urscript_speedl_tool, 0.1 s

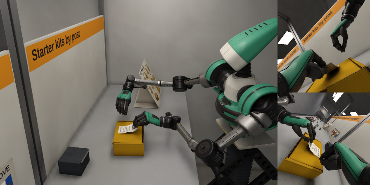R -79 673 1321, -11 93 -36, -17 -38 -91, 0, tips 15 44 123, 22 51 125, 4 49 124, -12 51 121, -28 53 109. L -15 691 1221, -85 53 1, 53 85 0, 0, tips 15 -41 123, 20 -51 125, 4 -52 125, -12 -46 120, -28 -49 109. Base. Camera 809, 0 38 92, 100 0 0

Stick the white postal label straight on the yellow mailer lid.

speedl(in_tool([-0.001, 0.011, 0.005, 0.00, 0.00, 0.00]), a=5) # right
rq_move(255) # right
set_thumb([0.000, 0.000, 0.000]) # right
set_index([0.000, 0.000, 0.000]) # right
set_middle([0.000, 0.000, 0.000]) # right
set_ring([0.000, 0.000, 0.000]) # right
set_little([0.000, 0.000, 0.000]) # right
speedl(in_tool([-0.003, 0.041, 0.007, 0.00, 0.00, 0.00]), a=5) # left
rq_move(255) # left
set_thumb([0.000, 0.000, 0.000]) # left
set_index([0.000, 0.000, 0.000]) # left
set_middle([0.000, 0.000, 0.000]) # left
set_ring([0.000, 0.000, 0.000]) # left
set_little([0.000, 0.000, 0.000]) # left
set_base([0.000, 0.000, 0.00])
